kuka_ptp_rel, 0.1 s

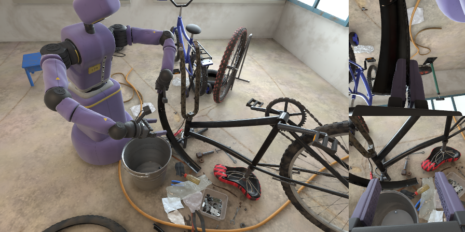R joints 105 35 -109 65 -2 38 -101, 565 -47 581, 29 88 -38, 95 -32 -1, 68. L joints 112 49 -116 105 97 -91 7, 337 217 508, -46 23 -86, -69 -70 18, 3. Torso joints 5. Camera 941 -456 1158, -43 59 -68, 79 61 3

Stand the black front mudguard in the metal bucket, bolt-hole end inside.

L: PTP_REL {A1 0.67, A2 -0.28, A3 0.71, A4 -0.56, A5 2.20, A6 -1.93, A7 -0.53}
L: GRIP(0.0)
